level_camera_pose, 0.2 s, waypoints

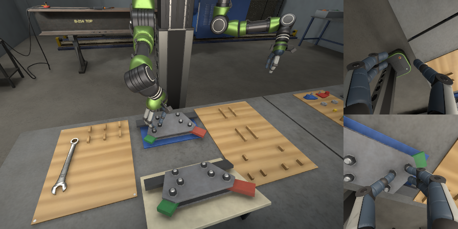R -46 464 509, -3 100 -2, -72 -4 -70, 28, tips 0 -23 146, 12 22 147, -12 22 147. L 592 373 907, 0 100 1, -31 0 -95, 55, tips 0 37 146, 12 -35 146, -12 -36 146. Base. Camera 537, 2 63 77, 100 -4 0
R488616377497600498428496430028t500500500i500500500m500500500 L648593477500600501469500405055t500500500i500500500m500500500 B500500500

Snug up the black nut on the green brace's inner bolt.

R490616379497600498415496447028
